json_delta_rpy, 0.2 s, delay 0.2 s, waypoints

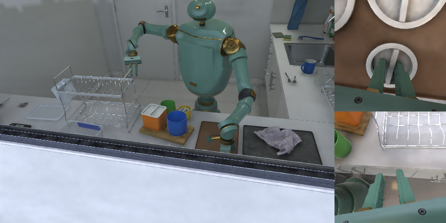R 406 -312 215, 41 41 -81, 71 -70 0, 22. L 504 507 19, 0 1 -100, -90 -44 -1, 17. Base. Camera 1330 998 994, -55 -60 -57, -70 71 -7

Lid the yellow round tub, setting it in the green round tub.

{"right": {"position": {"x": -0.3, "y": 0.2, "z": 0.2}, "rotation": {"roll": -0.1, "pitch": 0.1, "yaw": 0.3}}, "left": {"position": {"x": -0.1, "y": -0.6, "z": 1.0}, "rotation": {"roll": -0.6, "pitch": 0.2, "yaw": 0.0}, "grip": 0.00}, "base": {"forward": 0.1, "left": 0.4, "turn_left": 0.0}}
